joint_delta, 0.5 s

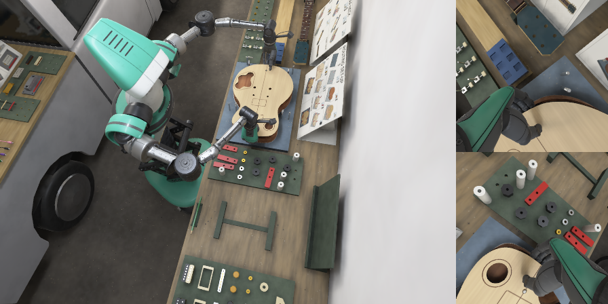R joints 98 21 -88 82 88 -87 151, 544 15 76, 4 64 -77, 3 -77 -64, 25, tips 15 26 124, 21 67 125, 4 64 124, -12 68 121, -27 73 109. L joints 94 66 -84 70 93 -89 94, 550 426 74, 3 -67 -74, -4 -74 67, 24, tips 15 -23 124, 21 -64 125, 4 -61 124, -12 -66 121, -27 -75 109. Torso joints 232. Base. Camera 656 -664 1303, -16 40 -90, 97 22 -8

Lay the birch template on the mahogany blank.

R499514501509500498495510t500500501i501509501m500510501r500502500l499499500 L499496502476499498481510t500498500i500493500m500484501r499493501l500504500 B500500500
